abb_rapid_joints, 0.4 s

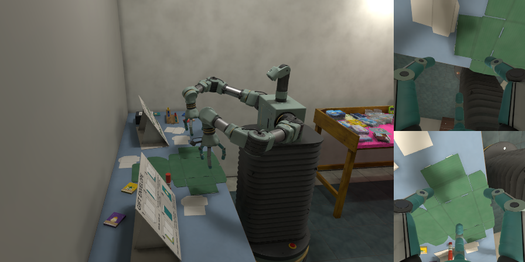R joints 107 36 -101 93 -105 108 70, 503 -180 166, -10 5 -99, -65 75 10, 104, tips 0 -62 147, 51 30 146, -51 30 146. L joints 99 45 -85 102 -125 132 -38, 465 248 182, -10 4 -99, 65 -75 -9, 105, tips 0 62 147, 52 -30 147, -52 -30 147. Torso joints 255. Base. Camera 714 1515 896, -12 -91 -40, -99 13 0
T_ROB_R: MoveAbsJ [106.8,35.6,-101.0,93.3,-105.1,108.3,70.4], vmax, fine, tool0;
T_ROB_R: g_MoveTo 104.0;
T_ROB_R: Set_thumb [0.0,-61.6,146.6];
T_ROB_R: Set_index [51.3,29.6,146.4];
T_ROB_R: Set_middle [-51.3,29.6,146.4];
T_ROB_L: MoveAbsJ [99.4,45.3,-85.2,102.5,-125.3,131.6,-37.8], vmax, fine, tool0;
T_ROB_L: g_MoveTo 104.6;
T_ROB_L: Set_thumb [0.0,61.7,146.8];
T_ROB_L: Set_index [51.6,-29.8,146.6];
T_ROB_L: Set_middle [-51.6,-29.8,146.5];
Set_torso [255.0];
Set_base [0.0,0.0,0.0];

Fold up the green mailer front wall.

T_ROB_R: MoveAbsJ [103.0,32.3,-107.0,78.2,-103.5,106.3,32.8], vmax, fine, tool0;
T_ROB_R: g_MoveTo 84.7;
T_ROB_R: Set_thumb [0.0,-50.1,146.7];
T_ROB_R: Set_index [43.2,25.6,146.5];
T_ROB_R: Set_middle [-43.2,25.6,146.5];
T_ROB_L: MoveAbsJ [92.0,39.3,-85.5,87.2,-130.1,129.4,-21.5], vmax, fine, tool0;
T_ROB_L: g_MoveTo 86.5;
T_ROB_L: Set_thumb [0.0,50.8,146.9];
T_ROB_L: Set_index [44.8,-25.9,146.6];
T_ROB_L: Set_middle [-44.8,-25.8,146.6];
Set_base [0.0,0.1,0.0];
